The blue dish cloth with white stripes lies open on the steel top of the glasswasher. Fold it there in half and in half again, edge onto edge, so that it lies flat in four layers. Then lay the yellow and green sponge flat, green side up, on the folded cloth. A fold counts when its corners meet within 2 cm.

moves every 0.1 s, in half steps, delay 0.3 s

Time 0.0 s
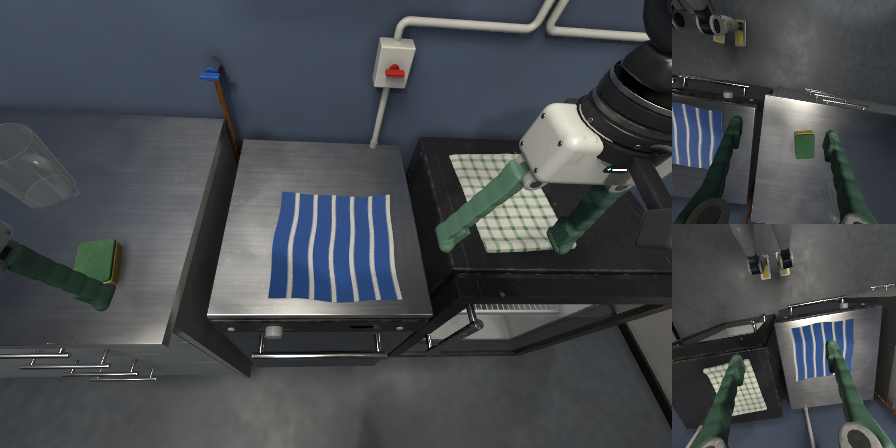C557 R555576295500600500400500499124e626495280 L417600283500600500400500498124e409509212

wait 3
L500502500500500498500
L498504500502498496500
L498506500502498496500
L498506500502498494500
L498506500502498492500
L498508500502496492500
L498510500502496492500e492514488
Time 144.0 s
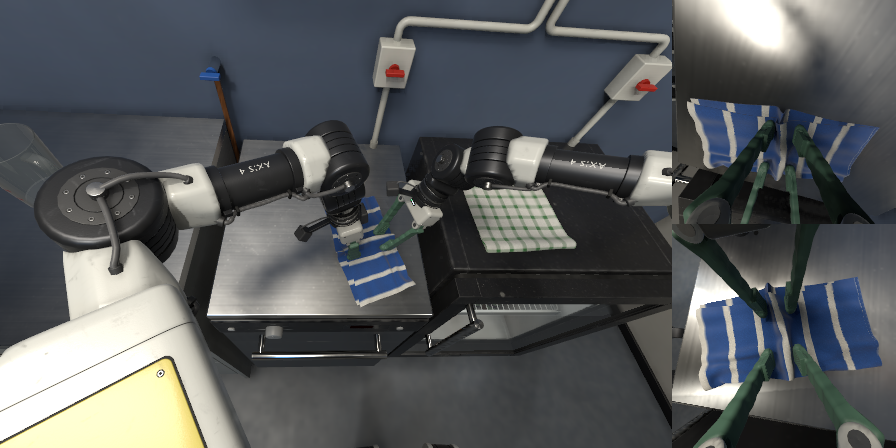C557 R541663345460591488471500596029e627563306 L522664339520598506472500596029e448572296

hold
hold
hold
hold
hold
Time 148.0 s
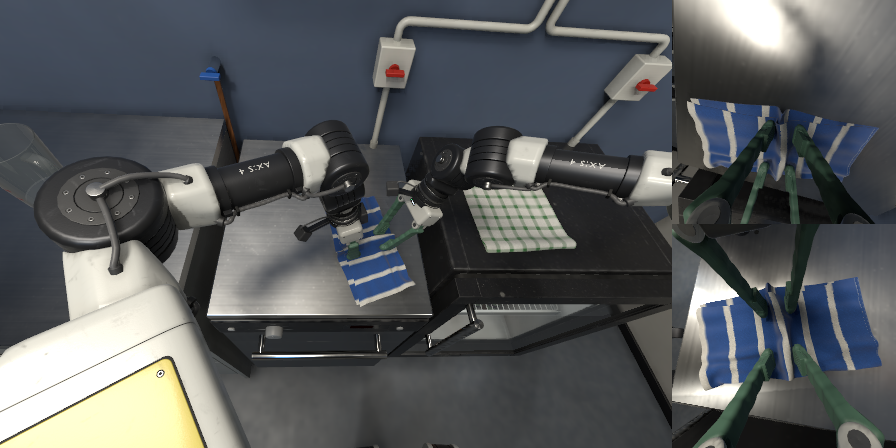C557 R541663345460591488471500596028e627563306 L522664339520598506472500596029e448572296

hold
hold
hold
hold
R500508500500500500496 L500504502500500500496
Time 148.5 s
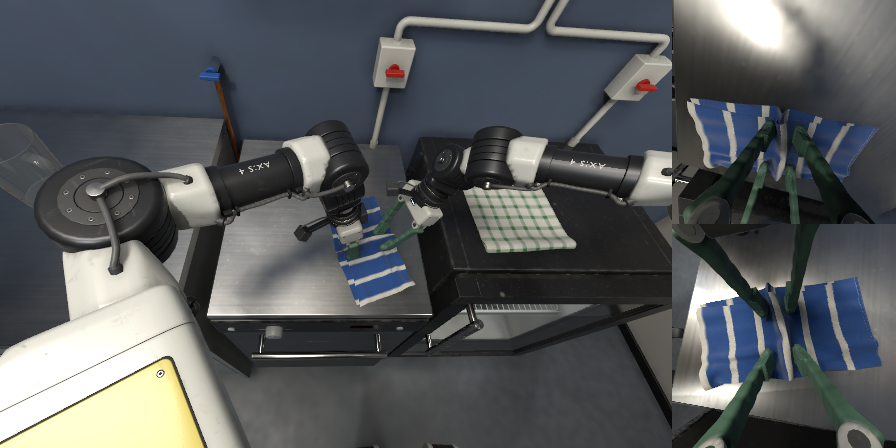C557 R541663345460591488471500596028e627563306 L522664339520598506472500596029e448572296

hold
L500504500
hold
hold
hold
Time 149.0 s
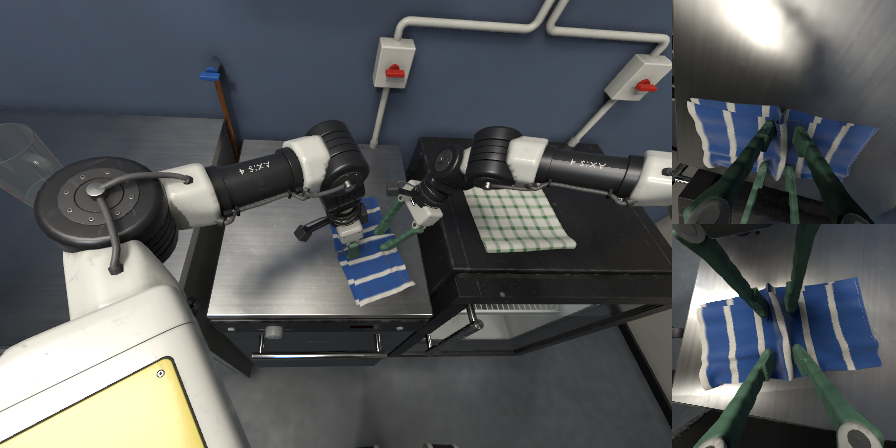C557 R541663345460591488471500596026e627563306 L522664339520598506472500596026e448572296

hold
hold
hold
hold
hold
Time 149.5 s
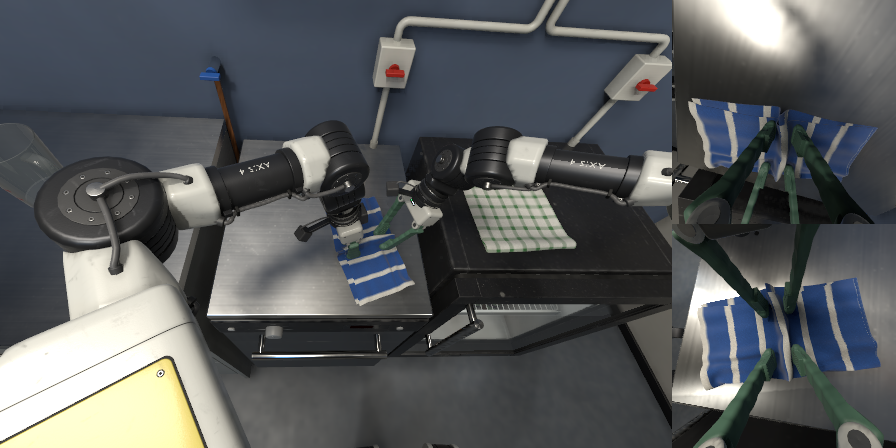C557 R541663345460591488471500596024e627563306 L522664339520598506472499596025e448572296

hold
hold
hold
hold
hold
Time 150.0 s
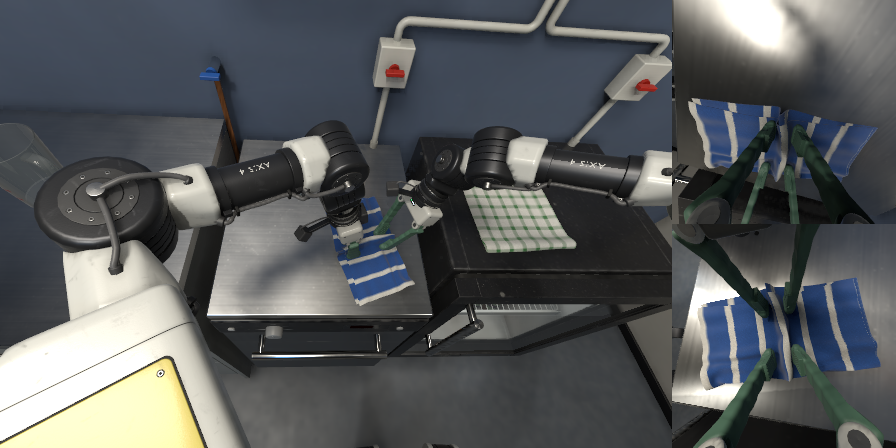C557 R541663345460591488471500596024e627563306 L522664339520598506472500596025e448572296

hold
hold
hold
hold
hold
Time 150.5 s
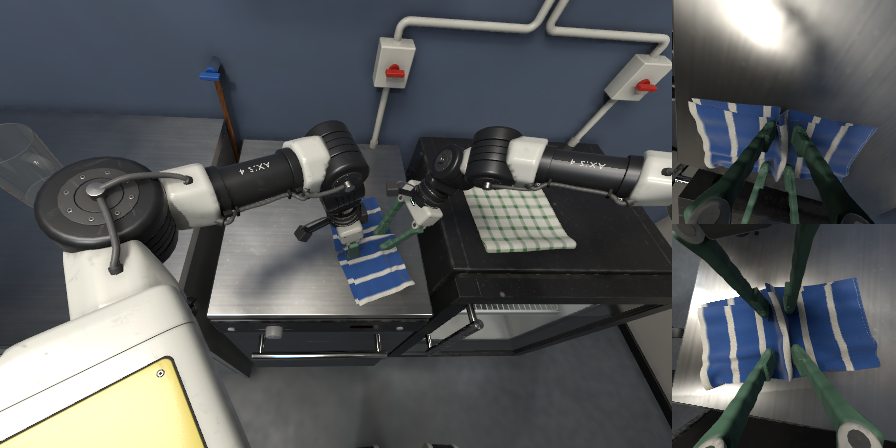C557 R541663345460591488471500596024e627563306 L522664339520598506472500596025e448572296

hold
hold
hold
hold
hold
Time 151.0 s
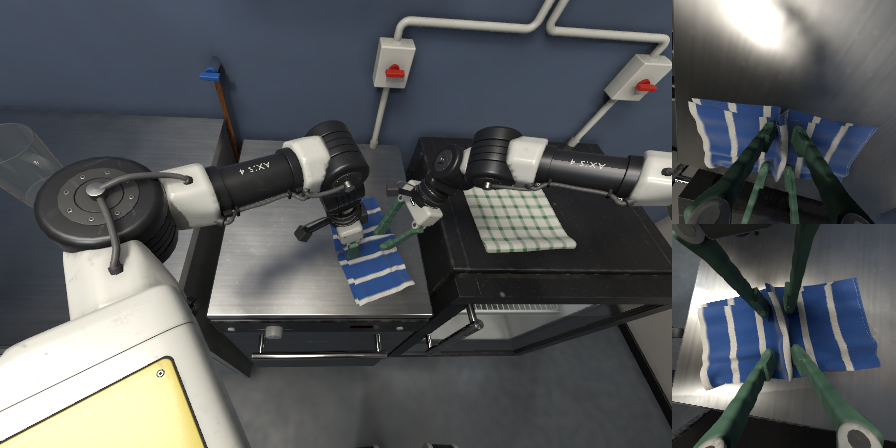C557 R541663345460591488471500596024e627563306 L522664339520598506472500596025e448572296

hold
hold
hold
hold
hold
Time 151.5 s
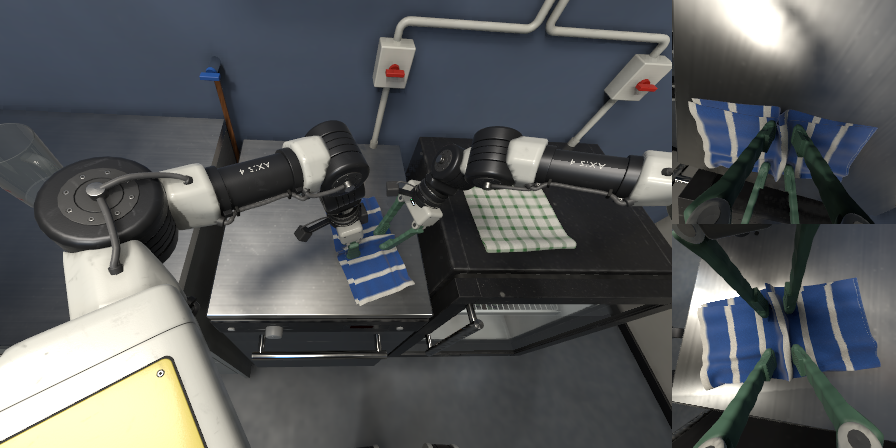C557 R541663345460591488471500596024e627563306 L522664339520598506472500596025e448572296

hold
hold
hold
hold
hold
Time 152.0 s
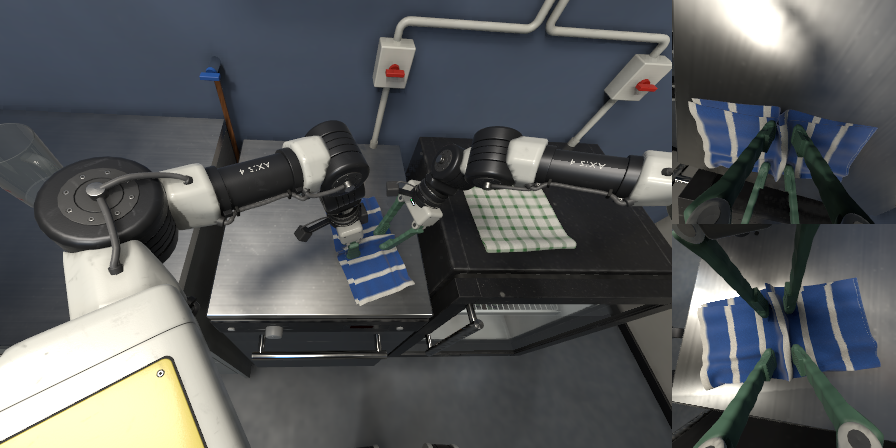C557 R541663345460591488471500596024e627563306 L522664339520598506472500596025e448572296

hold
hold
hold
hold
hold
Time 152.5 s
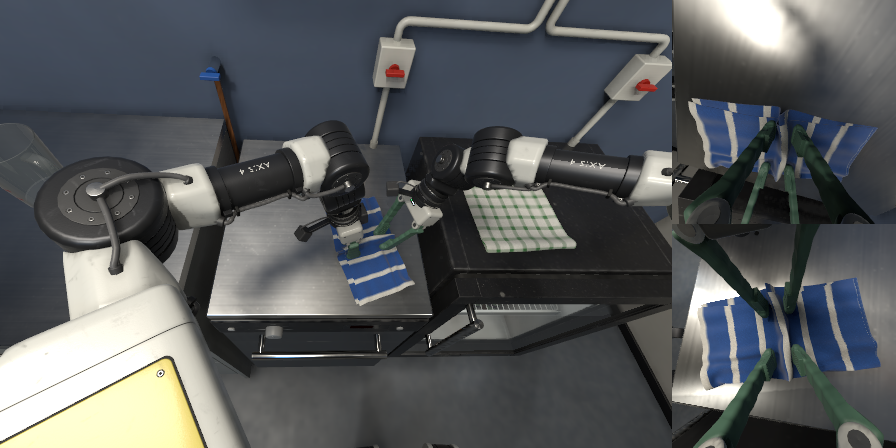C557 R541663345460591488471500596024e627563306 L522664339520598506472500596025e448572296

hold
hold
hold
hold
hold
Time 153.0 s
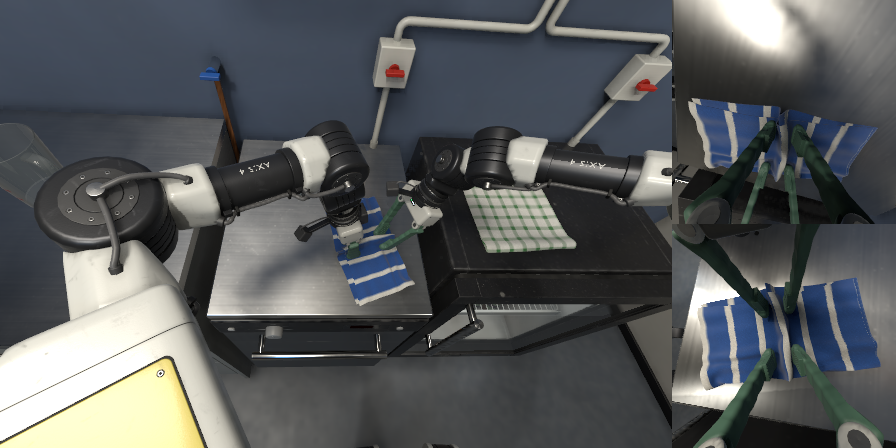C557 R541663345460591488471500596024e627563306 L522664339520598506472500596025e448572296

hold
hold
hold
hold
R500508500500502500495 L498504500500500500496
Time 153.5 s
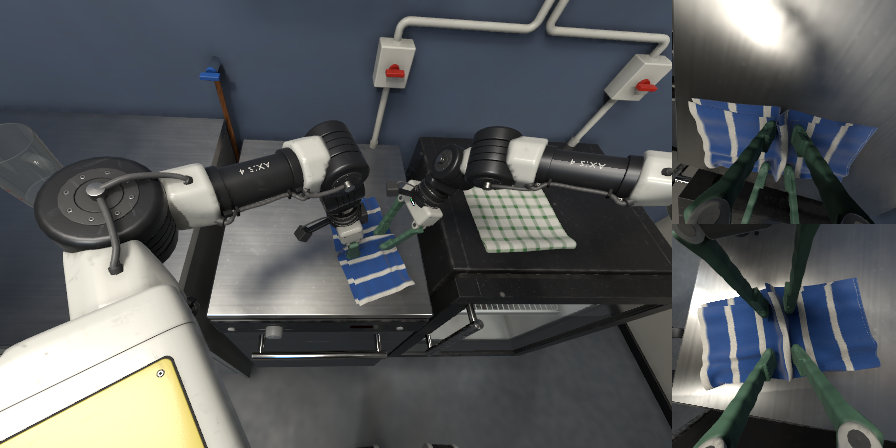C557 R541663345460591488471500596024e627563306 L522664339520598506472500596025e448572296

hold
L500504502
hold
hold
hold
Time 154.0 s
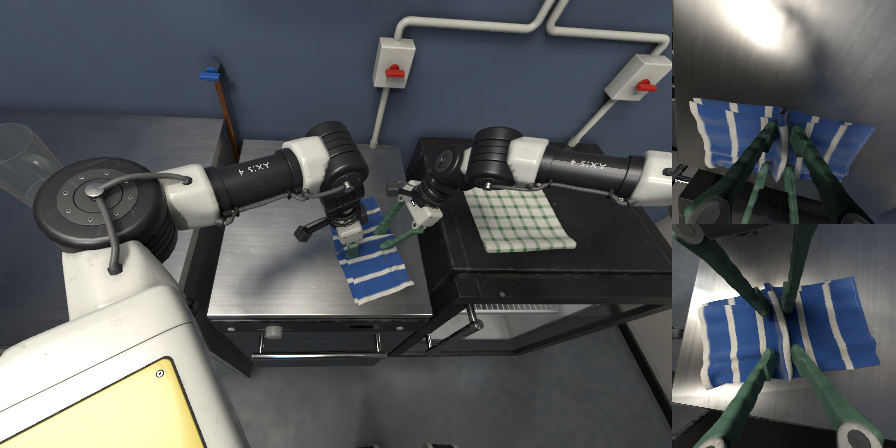C557 R541663345459591488472500596021e627563306 L522664339520598506472499596021e447572295

hold
hold
hold
hold
hold
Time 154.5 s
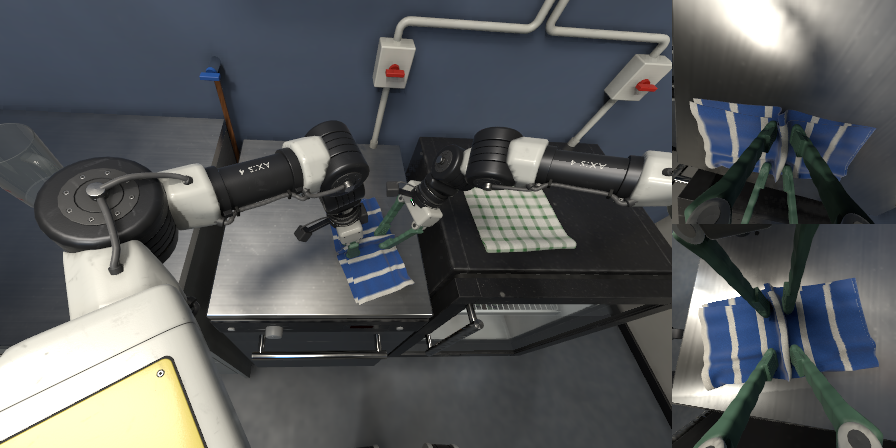C557 R541663345459591488472500596019e627563306 L522664339520598506472499596020e448572296

hold
hold
hold
hold
hold
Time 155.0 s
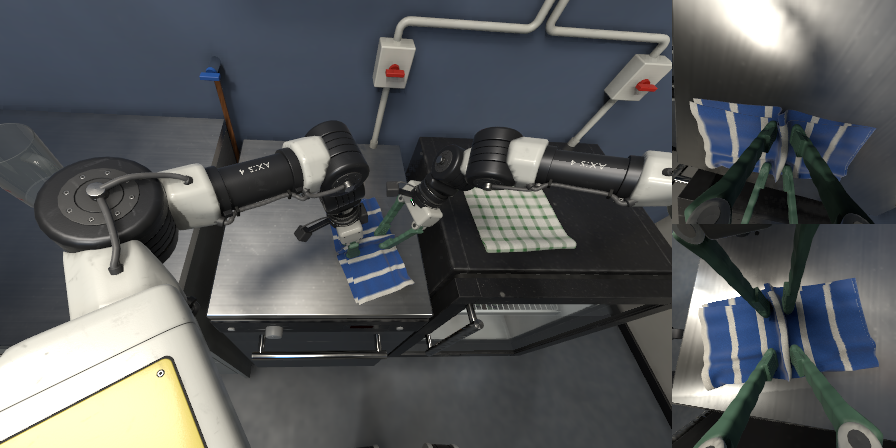C557 R541663345459591488472500596020e627563306 L522664339520598506472499596020e448572296

hold
hold
hold
hold
hold
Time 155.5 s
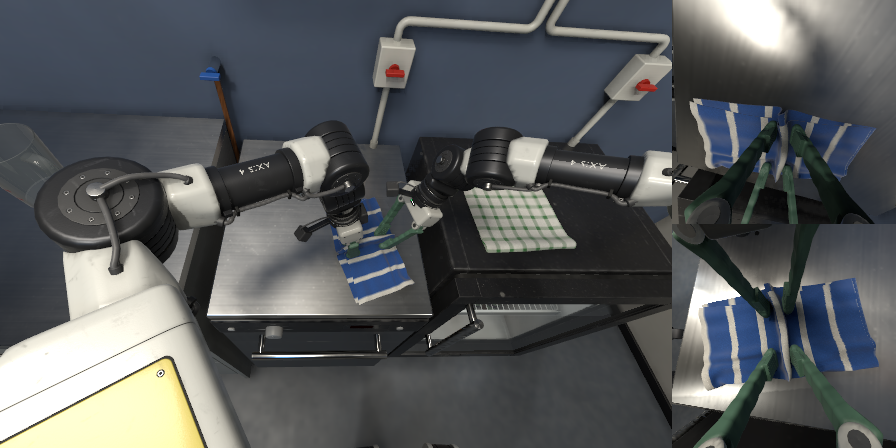C557 R541663345459591488472500596020e627563306 L522664339520598506472499596020e448572296

hold
hold
hold
hold
hold
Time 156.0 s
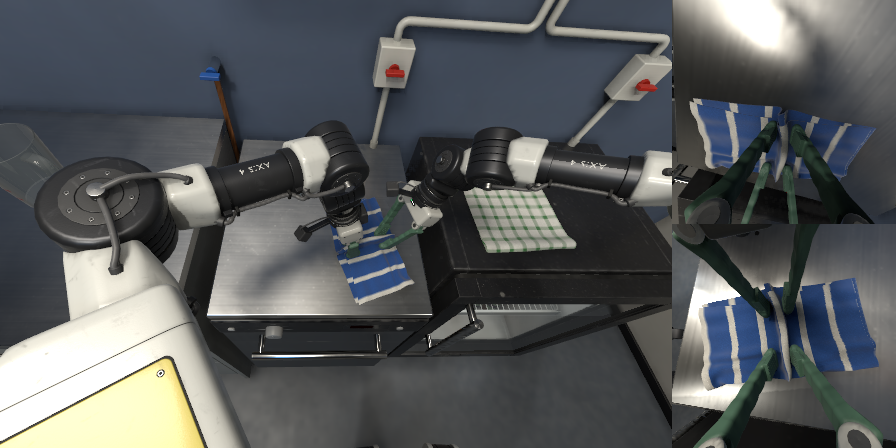C557 R541663345459591488472500596020e627563306 L522664339520598506472499596020e448572296

hold
hold
hold
hold
hold
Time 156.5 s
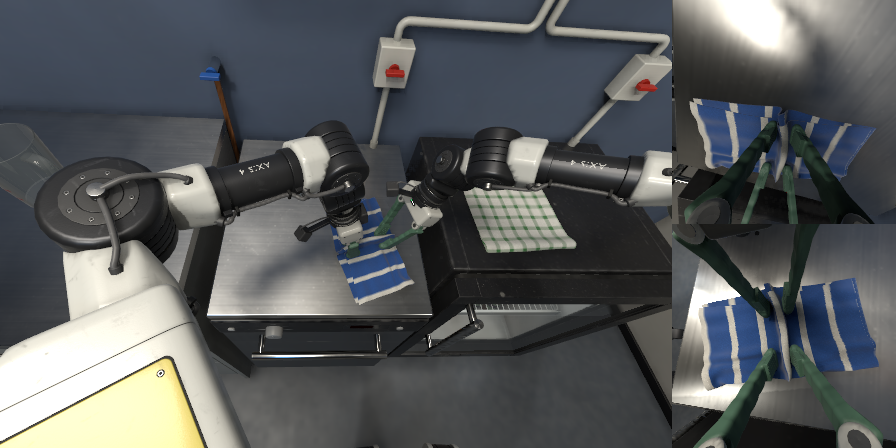C557 R541663345459591488472500596020e627563306 L522664339520598506472499596020e448572296

hold
hold
hold
hold
hold
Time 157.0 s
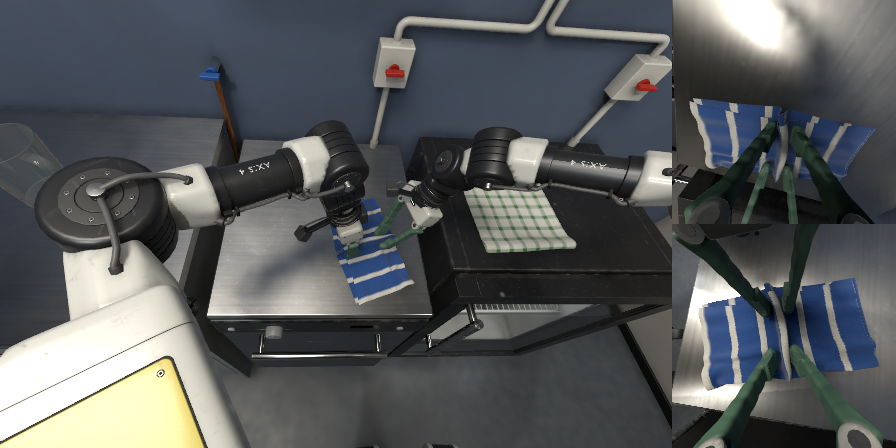C557 R541663345459591488472500596020e627563306 L522664339520598506472499596020e448572296

hold
hold
hold
hold
hold
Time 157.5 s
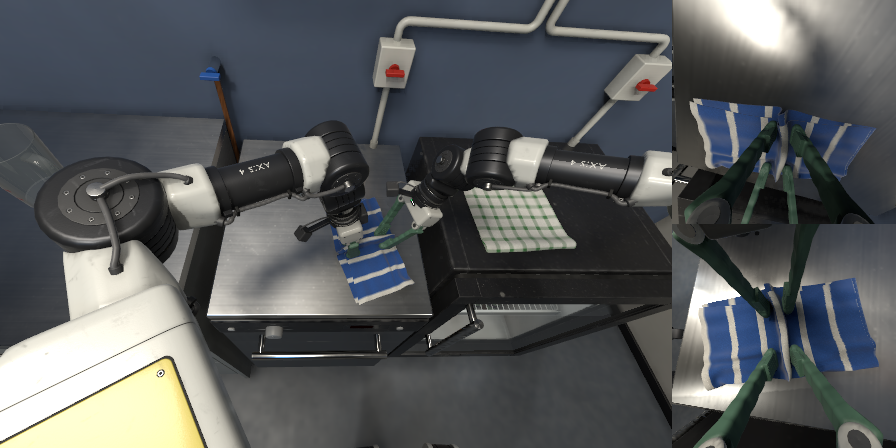C557 R541663345459591488472500596020e627563306 L522664339520598506472499596020e448572296

hold
hold
hold
hold
hold
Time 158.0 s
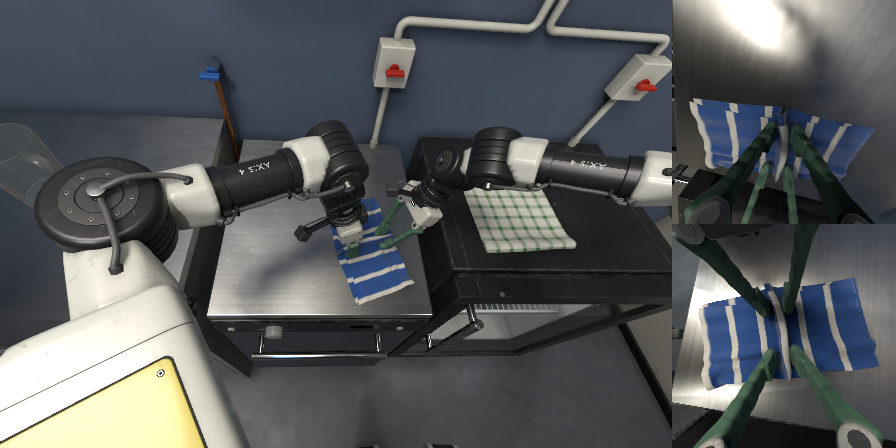C557 R541663345459591488472500596020e627563306 L522664339520598506472499596020e448572296

hold
hold
hold
hold
R502506500498500500496 L500504500500500500495
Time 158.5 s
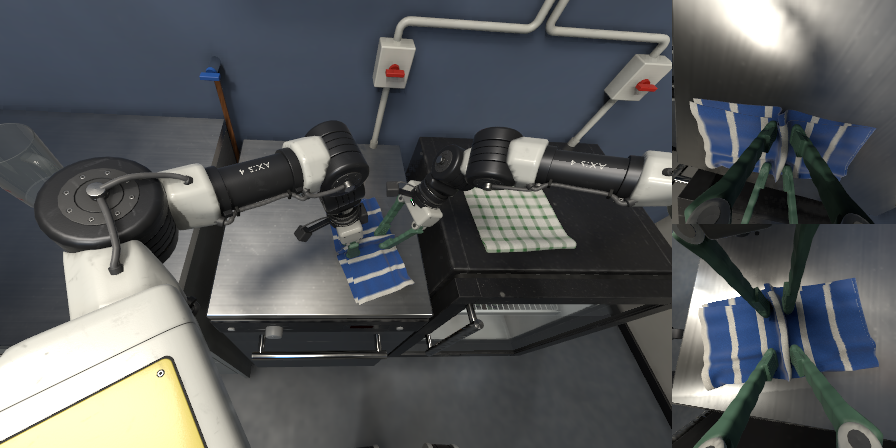C557 R541663345459591488472500596020e627563306 L522664339520598506472499596020e448572296

hold
R500508502500500500500
hold
hold
hold
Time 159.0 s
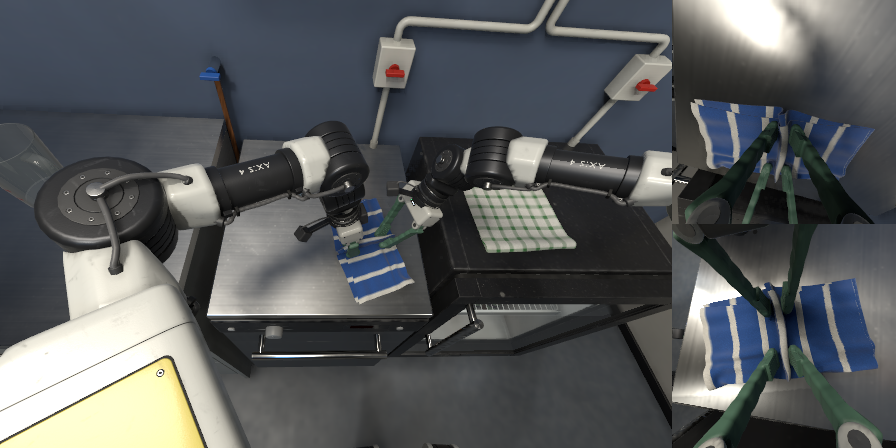C557 R541663345459590488472500596015e627563306 L522664339520598506472499596016e447572296

hold
hold
hold
hold
hold
